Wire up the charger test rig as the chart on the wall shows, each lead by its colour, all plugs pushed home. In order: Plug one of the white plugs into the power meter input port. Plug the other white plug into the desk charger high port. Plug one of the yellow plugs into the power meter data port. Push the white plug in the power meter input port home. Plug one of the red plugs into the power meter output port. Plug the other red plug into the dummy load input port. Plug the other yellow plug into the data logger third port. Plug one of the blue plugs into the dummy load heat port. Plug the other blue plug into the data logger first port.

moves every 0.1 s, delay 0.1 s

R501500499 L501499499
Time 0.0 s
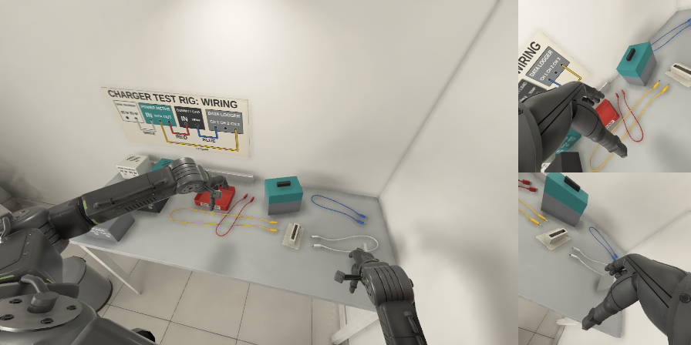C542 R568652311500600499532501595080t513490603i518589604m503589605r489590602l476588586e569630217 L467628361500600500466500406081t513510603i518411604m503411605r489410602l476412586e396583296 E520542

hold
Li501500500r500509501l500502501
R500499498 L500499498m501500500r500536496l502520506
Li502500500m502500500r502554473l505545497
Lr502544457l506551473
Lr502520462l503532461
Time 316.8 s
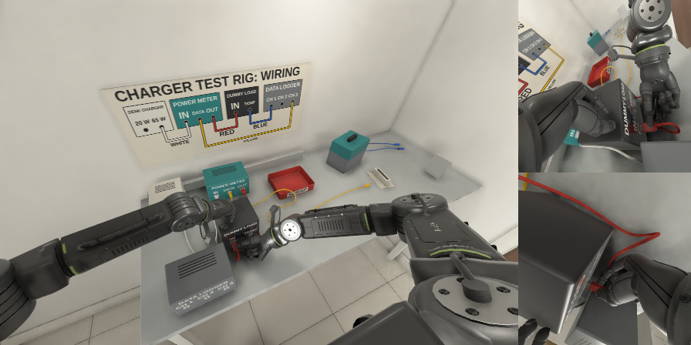C543 R483657328401508488508600502002t513534603i520549605m505549605r492536547l482535543e584591312 L476636338506600508435510424006t512474605i513448605m505463562r492466555l482467550e403581269 E477543

R497500505t505532480i497483492m498482490 L499512499
R496499507 L499513499t503508501
R495500509i498483492
R495500509
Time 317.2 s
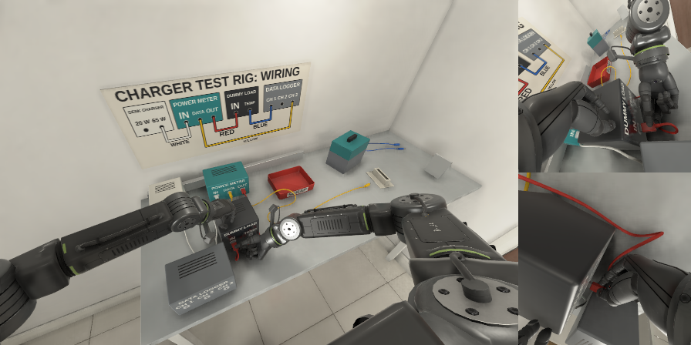C543 R483657330401508488508600502001t511535603i514549604m505549605r492536547l482535543e584591313 L476637339506600508435510424006t512473604i513448605m505463562r492466555l482467550e403582270 E477543

R495500509 Lt503509502
R494499509
R494498509 L499512500500500500500
hold
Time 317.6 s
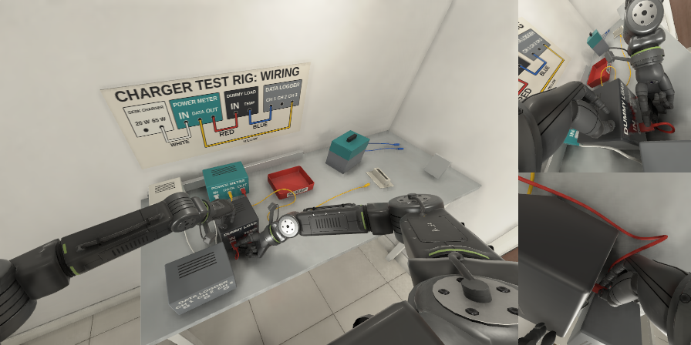C543 R482657331401508488508600502001t509535603i514549604m505549605r492536547l482535543e583592313 L476637339506600508435510424006t512474604i513448605m505463562r492466555l482467550e403582270 E477543

Lt504510503
hold
hold
Lt505511502
hold
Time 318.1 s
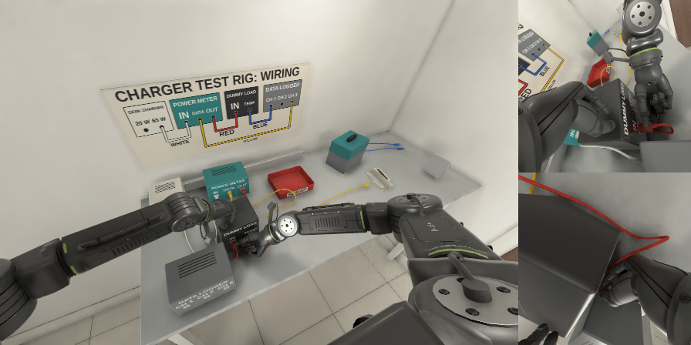C543 R482657331401508488508600502001t509535603i514549604m505549605r492536547l482535543e582592313 L476636339505600508435509425006t512474604i513448605m505463562r492466555l482467550e403581270 E477543

hold
R495499506
R495499507 Lt506511502
R494499508
hold
R494499508 L498513500500500499500
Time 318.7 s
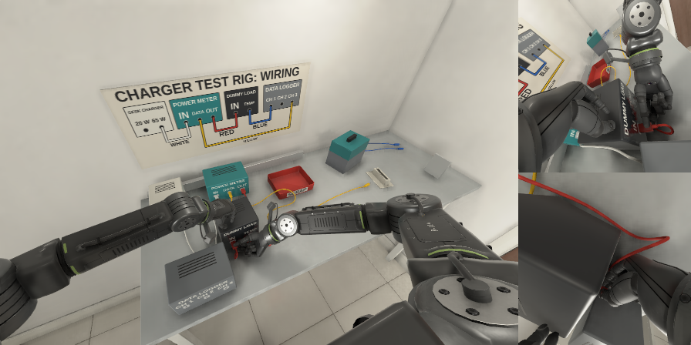C543 R481657332401508488508600502001t508535603i514549604m505549605r492536547l482535543e582592313 L476636339505600508435509425006t512474604i513448605m505463562r492466555l482467550e403581270 E477543

hold
Lt507511502
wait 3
R495499506
R496499505 Lt507512502
R497500503 Lt508512502
R498500502 L499513499
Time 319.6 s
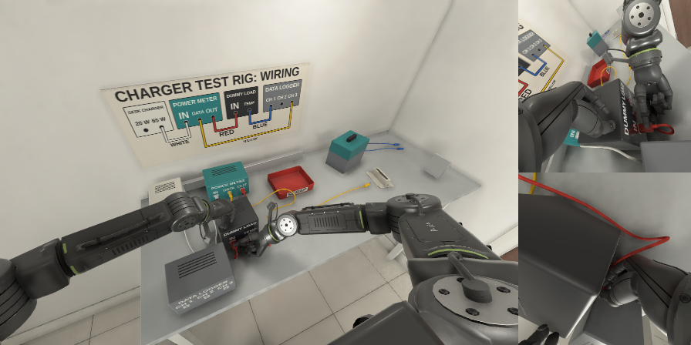C543 R481657332401508488508600502001t508535603i514549604m505549605r492536547l482535543e582592313 L476636339506600508435510425006t512474604i513448605m505463562r492466555l482467550e403581270 E477543

R498500500
R498500499
R498500499e499497503
hold
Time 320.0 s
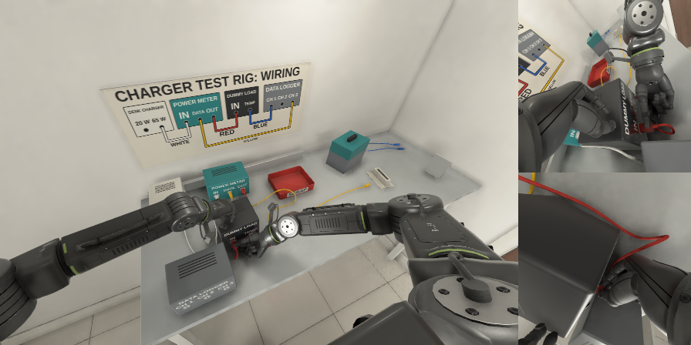C543 R482657331401508489508600502001t510535603i514549604m505549605r492536547l482535543e583592313 L476636339506600508435510425006t513474604i513448605m505463562r492466555l482467550e403581270 E477543

hold
Lt506511502
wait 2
R499501499 Lt506510502
hold
R500500498
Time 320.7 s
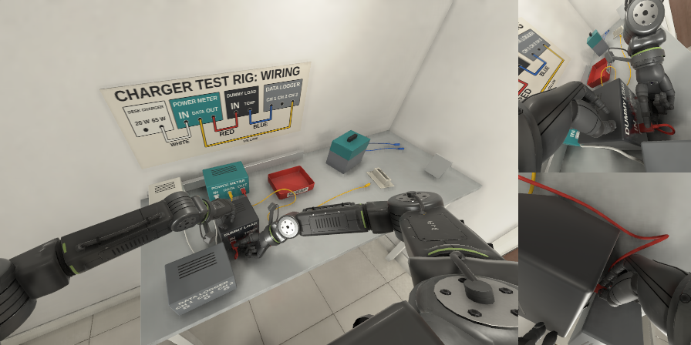C543 R482657331401508489508600502001t510535603i514549604m506549605r492536547l482535543e583591313 L476636339506600508435510425007t513474604i513448605m505463562r492466555l482467550e403581270 E477543

R501500498
hold
Lt505510502
hold
hold
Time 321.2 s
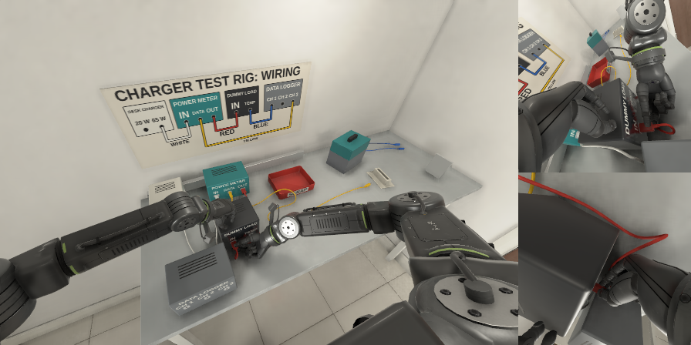C543 R482657330401508489508600502002t511535603i515549605m506549605r492536547l482535543e584591313 L476636338506600508435510425006t514474604i513448605m505463562r492466555l482467550e404581269 E477543

R500500498t506528484i502483493m498484491r500500501
R500499499t504516493i503489496m499491495r500500503l500500502 L500512498t504510502
Rt502499500i503498500m499499499r500498506l501498506
Rt501493501i502502500m498502500r500498507l500499504
Rt501492501i501502500m499502500
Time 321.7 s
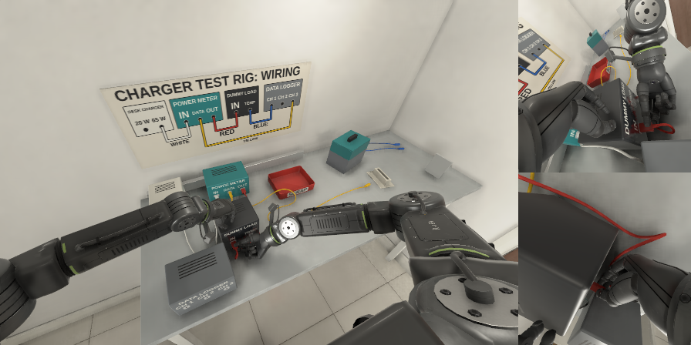C543 R482657330401508489508600502004t512533603i518550605m506550605r492535551l482533546e584590313 L476636338506600508435510425006t513474604i513448605m505463562r492466555l482467550e404581269 E477543

Rt501493501i502502500l500500501 Lt504509502
Rt500497501m499501500r500500501
Rt500500501i501500500r500500501l500500501
R502500500t500501500l500500501 L500510498
R506500501m500499500l500500501 L500505498t503509502
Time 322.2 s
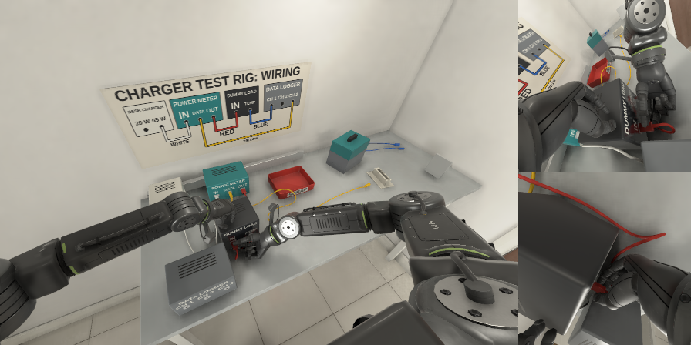C543 R482656330401508489508600502013t513526605i521552605m505552605r492534555l482533548e584590313 L476636339506600508435510425006t513474604i513448605m505463562r492466555l482467550e404581269 E477543

R512499502i499499500 L501493499
R519497503l500500501 L501478499
R522485501 L500471499t502514501i499495500
R523466498 Lt498502499
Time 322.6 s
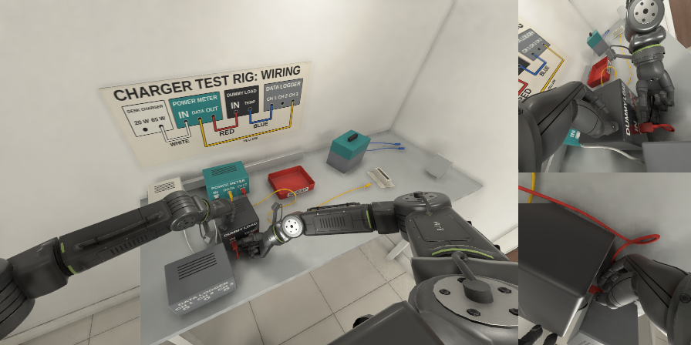C543 R486656330401508489508600502012t513527605i520552605m505551605r492534556l482533549e586589310 L477634338506600507435509425012t516480606i513448605m505463562r492466555l482467550e403580268 E477543

R520449497502499499500 Lt497497499
R515440497504497497500l501499500 Lt497494499i500498500
R509436498507495495500
R503434498510493492500
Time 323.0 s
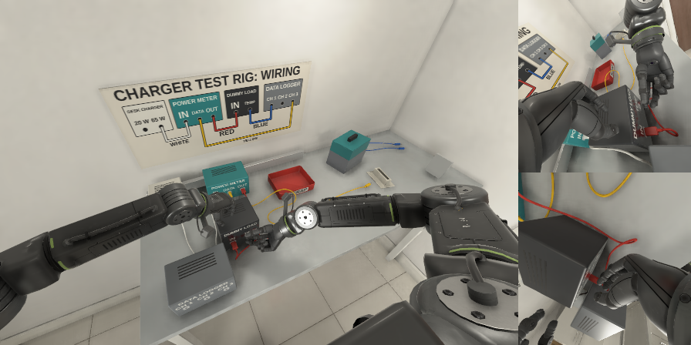C543 R493642330401510488509599504012t513527605i520551605m505551605r492534556l482533550e595580309 L476629338506600508435510425016t513481605i513443605m505463562r492466555l482467550e402578269 E477543

R499433499511491491500
R497432501512491490500
R495436503513491490500e499474508
R492441503513490490500
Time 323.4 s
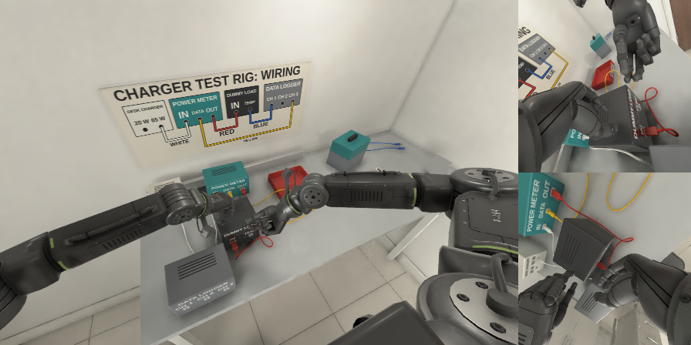C543 R494621330404521482518597517012t513527605i520551605m505551605r492534556l482532550e599570308 L476629338506600508435510425014t513480605i513442605m505463562r492466555l482467550e402578268 E477543

R487449505514490490500
R482456508514489490500
R478465512514489489500
R475473517515489489500
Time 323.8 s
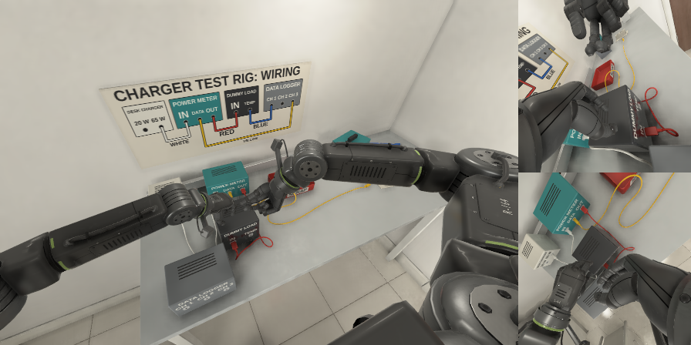C543 R491603332410536475527590534012t513527605i520551605m505551605r492534556l482532550e595563313 L476629338506600508435510425014t513480605i513442605m505463562r492466555l482467550e402578269 E477543

R471482521516489488500
R467489524516489488500
R464494526516489488500e449486526
R463497526516489487500e449479522 Le501497502
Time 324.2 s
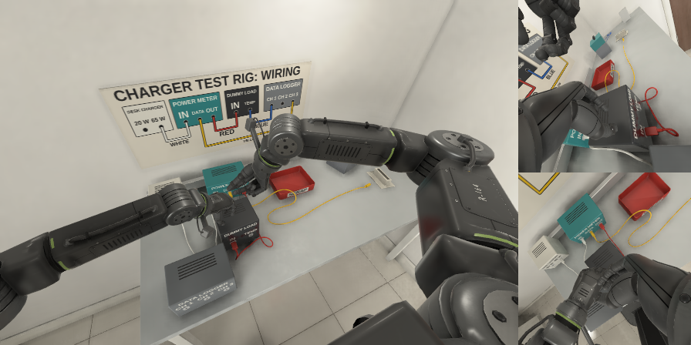C543 R481596340421554471533577555012t513527605i520551605m505551605r492534556l482532550e578559324 L476629338506600508435510425014t513480605i513442605m505463562r492466555l482467550e402578268 E477543

R463500525517490487500i500501500m500501500e449476519 Le500497501
R464503523517490488500e450474514
R468513519517490488500t500496500i500505500m500505500e455480510
R476528513515490489500e463493507
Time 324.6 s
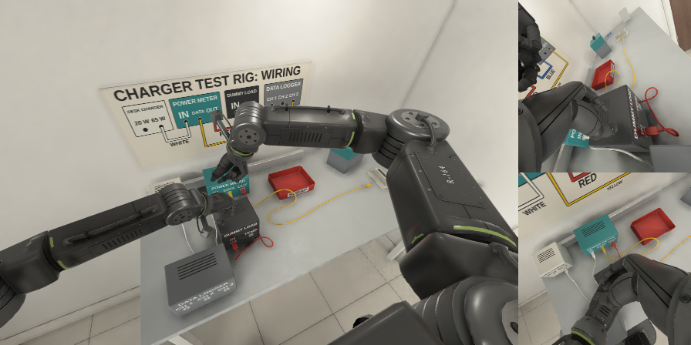C543 R471597348432568473534562570012t513527605i520552605m505552605r492534556l482532550e566553328 L477629338506600508435510425014t513480605i513442605m505463562r492466555l482467550e402577268 E477543

R485536507513492491500t500495500i500504500m500504500
R493536502510494493500i500503500m500503500
R498526500
R501515498503498498500t500499500
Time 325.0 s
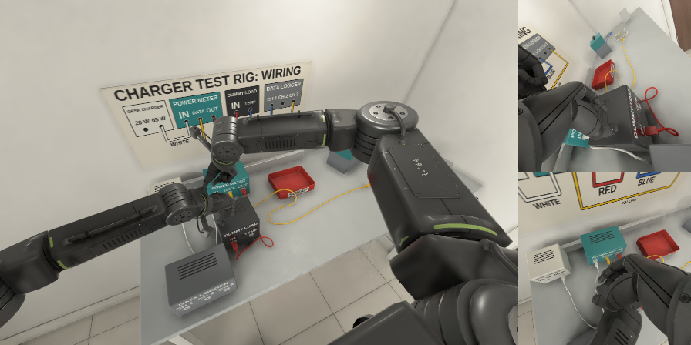C543 R465607352443579478532546582022t513522605i520557605m505557605r492534556l482532550e556552330 L477629338506600508435510425014t513480605i513442605m505463562r492466555l482467550e402577269 E477543

Rt500499500
hold
hold
hold
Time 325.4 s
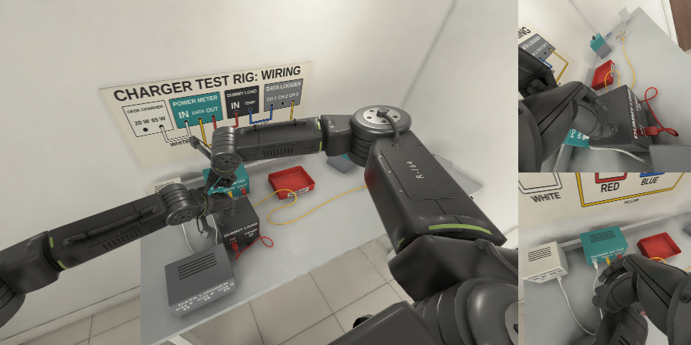C543 R465611352445581479532544584024t513521604i520558605m505558605r492534556l482532550e555554331 L477629338506600508435510425014t513480605i513442605m505463562r492466555l482467550e402577269 E477543

hold
hold
R500499498
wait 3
B500499500
B499495500
B498490501
B497484502
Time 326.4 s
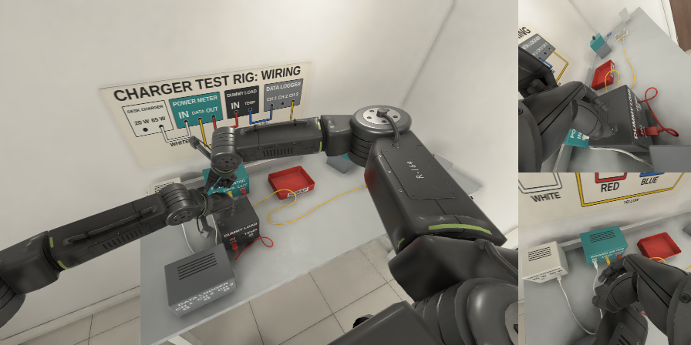C543 R465611352445581479532544584024t513521604i520558605m505558605r492534556l482532550e556553331 L477629338506599508435510425014t513480605i513442605m505463562r492466555l482467550e404577269 E477543

B497478502
B496473502
B494468502
B493463503
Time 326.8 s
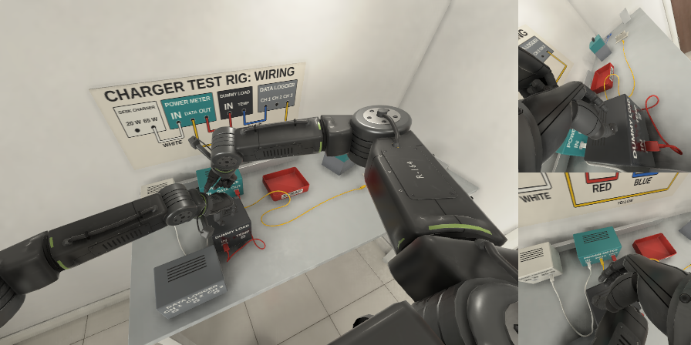C543 R465611352445581479532544584024t513521604i520558605m505558605r492534556l482532550e555553331 L477629338506599508435510425014t513480605i513442605m505463562r492466555l482467550e403577269 E477543

B493458503
L502499499 B493454504
B492449504
B491445504
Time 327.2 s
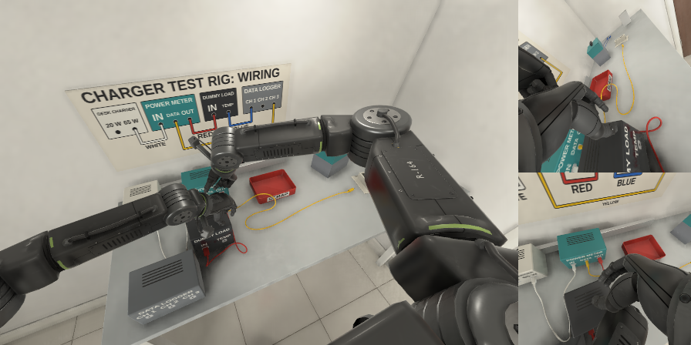C543 R465611352445581479532544584024t513521604i520558605m505558605r492534556l482532550e558554332 L477629338506599508435510425014t513480605i513442605m505463562r492466555l482467550e405577269 E477543

B490442505
B490440505
B490437505
B489434505
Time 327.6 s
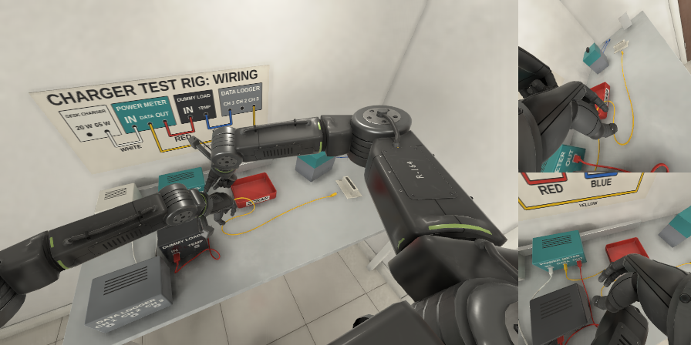C543 R465611351445581479532544584024t513521604i520558605m505558605r492534556l482532550e555553331 L477629338506599508435510425014t513480605i513442605m505463562r492466555l482467550e402577269 E477543

B489432505
B489431505
B488430506
B488429506
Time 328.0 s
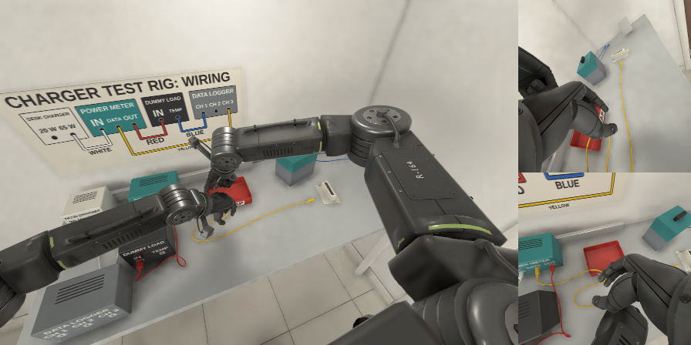C543 R465611352445581479532544584024t513521604i520558605m505558605r492534556l482532550e555553331 L477629338506599508435510425014t513480605i513442605m505463562r492466555l482467550e402577269 E477543

B488429506
B489429505
B489430505
R500500499 B489431506
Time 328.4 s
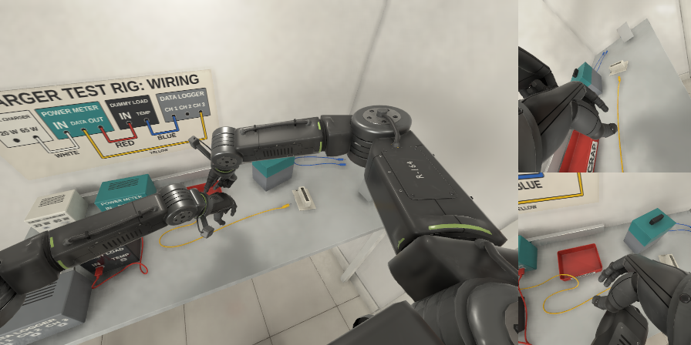C543 R465611352445581479532544584024t513521604i520558605m505558605r492534556l482532550e555554331 L477629338506600508435510425014t513480605i513442605m505463562r492466555l482467550e402577269 E477543

B489433506
B489435505
B489438505
B490441505
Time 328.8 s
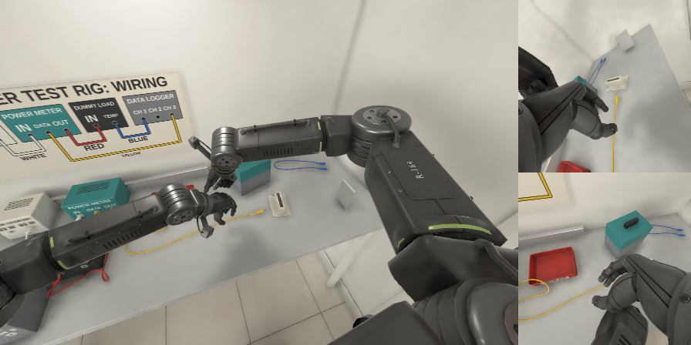C543 R465611351445581479532544584024t513521604i520558605m505558605r492534556l482532550e555554330 L477629338506600508435510425014t513480605i513442605m505463562r492466555l482467550e402577268 E477543

B491444504
B492448504
B492452504
B493456504
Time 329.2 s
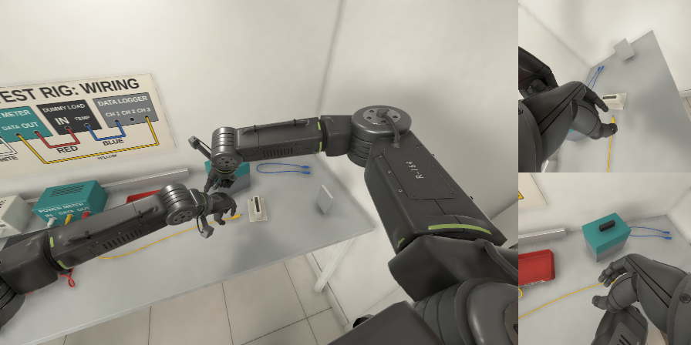C543 R464611352445581479532544584024t513521604i520558605m505558605r492534556l482532550e556554331 L476629338506600508435510425014t513480605i513442605m505463562r492466555l482467550e404577269 E477543

B493461503
B494466502
B495471502
B496475502
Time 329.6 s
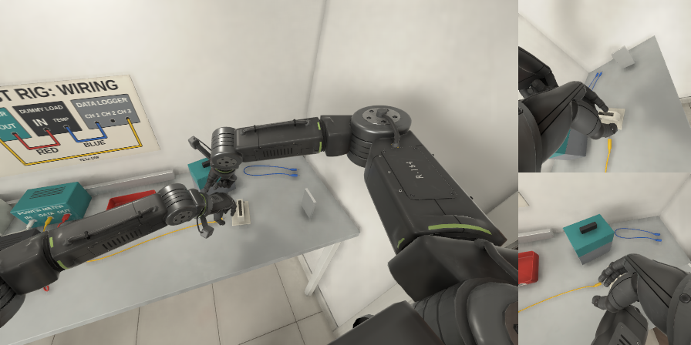C543 R464611351445581479532544584024t513521604i520558605m505558605r492534556l482532550e554554330 L476629338506600508435510425014t513480605i513442605m505463562r492466555l482467550e402577268 E477543

B497481502
B498487501
B499493501
hold
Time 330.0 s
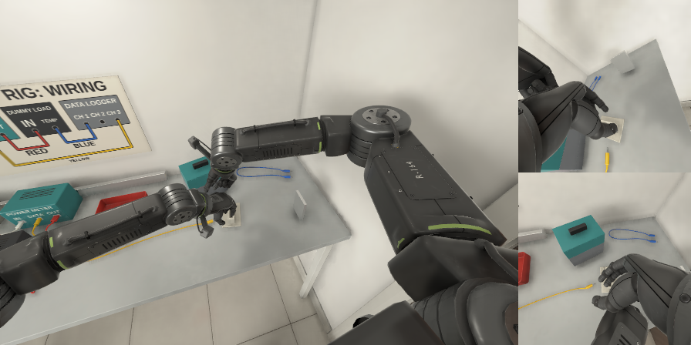C543 R464611351445581479532544584024t513521604i520558605m505558605r492534556l482532550e554554330 L476629338506600508435510425014t513480605i513442605m505463562r492466555l482467550e401577268 E477543

hold
hold
hold
hold
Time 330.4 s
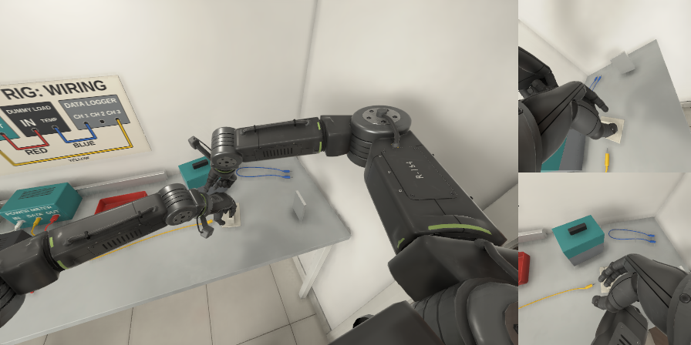C543 R465611352445581479532544584024t513521604i520558605m505558605r492534556l482532550e555554331 L477629338506599508435510425014t513480605i513442605m505463562r492466555l482467550e403577269 E477543

Li500499500
Lt500505501i499493501
Lt500516501i499482501
Lt500525500i500475500
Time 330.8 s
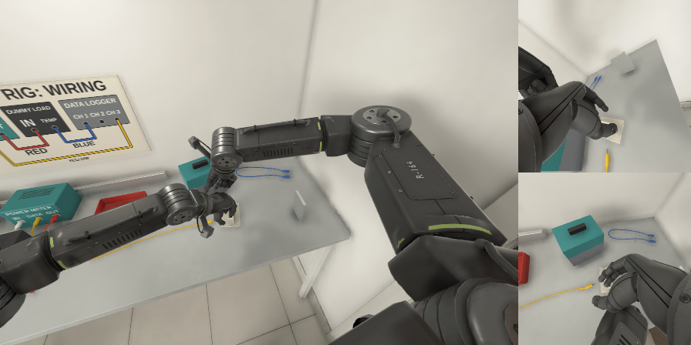C543 R465611351445581479532544584024t513521604i520558605m505558605r492534556l482532550e555554330 L477629338506600508435510425016t512480605i513440606m505463562r492466555l482467550e402577269 E477543

Lt500525497i501477497
Lt500517497
hold
hold
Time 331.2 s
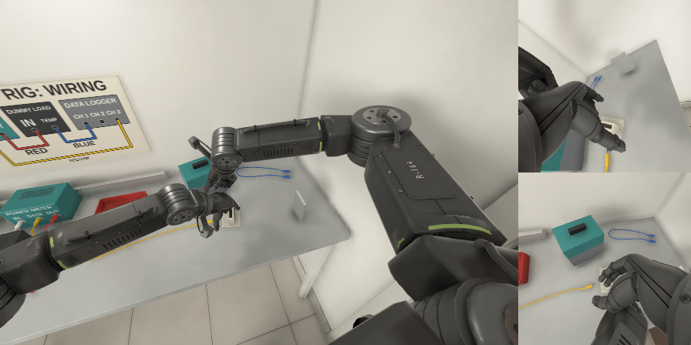C543 R465611352445581479532544584024t513521604i520558605m505558605r492534556l482532550e555554331 L477629338506600508435510425056t513507604i513415605m505463562r492466555l482467550e402577269 E477543

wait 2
R500500500 L499500499500498499500t500499500
R500500501 L497502500500496498500t500497501i499499500
L493505502499492497500t500497501
L489509505498488495500t500494501i500502500
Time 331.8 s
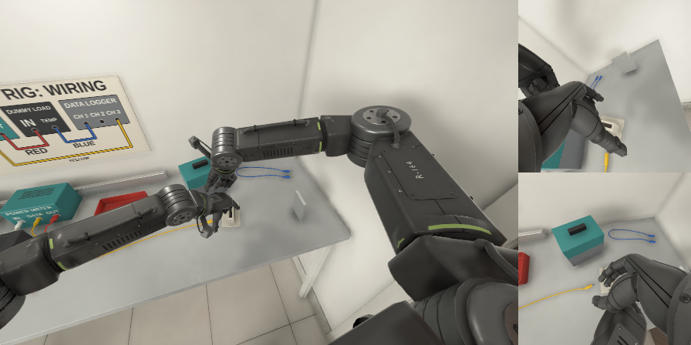C543 R465611352445581479532544584024t513521604i520558605m505558605r492534556l482532550e555554331 L476629338507599508437511423058t512509604i513415605m505463562r492466555l482467550e402578268 E477543

L486511507498483493500t500493502i500505502
L485513509498480492500t500485502i500513502m500500498r500499498l500500498
L484513509498479491500t500498499i500503498m500501500r500500501l501500500
L483513509497478491500t500500497i500501496m500500501r500500501
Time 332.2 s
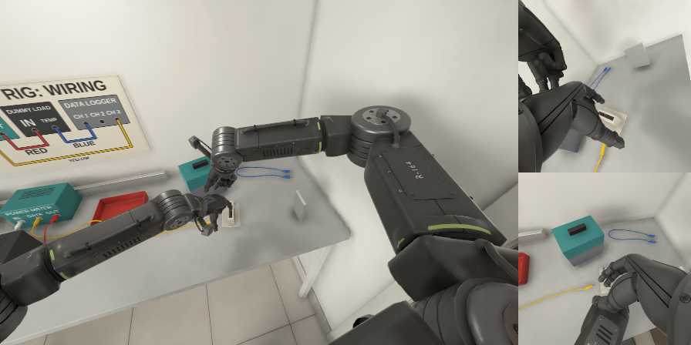C543 R465611352445581479532544584024t513521604i520558605m505558605r492534556l482532550e555554331 L471634341515599507457513411040t513497606i512425606m505463561r492466554l482467549e402584265 E477543

L482513509497478491500t500502494i500499493m500500501l500500501
L481513509497478491500t500498494i500502494
L481514509498478491500t500497494i500503494
L481514510498478491500t500496494i500504494
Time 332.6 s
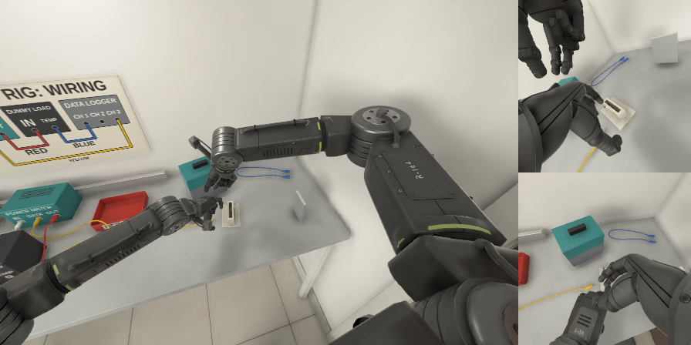C543 R465611352445581479532544584024t513521604i520558605m505558605r492534556l482532550e555554331 L466638344523597508480513403041t513498600i513425599m505463562r492466556l482467550e402589262 E477543

L482515510498478491500t500495493i500504494
L484515510498478491500t500495494i500504495e507515495
L484514508498478491500t500496496i500504497e507514495
L484513507498478491500t500495498i500505499e508514495
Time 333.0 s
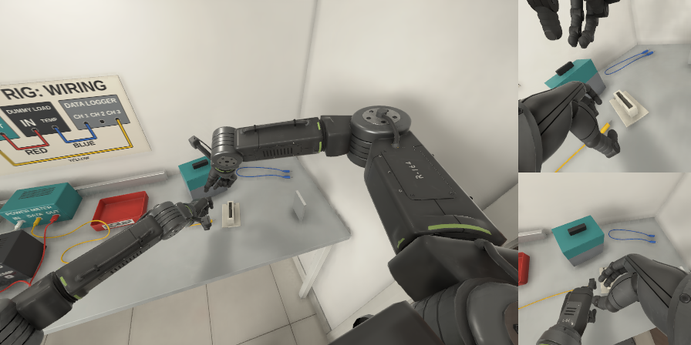C543 R465611352445581479532544584024t513521604i520558605m505558605r492534556l482532550e555554331 L460643348531594512506510401032t513492592i513430592m505463562r492466556l482467550e403595259 E477543

L484512508497479491500t500495499i500505500
L483514509497479492500t501494499i501505500
L484516508497480492500t501495500i501505500
L485518507498481493500i501505500
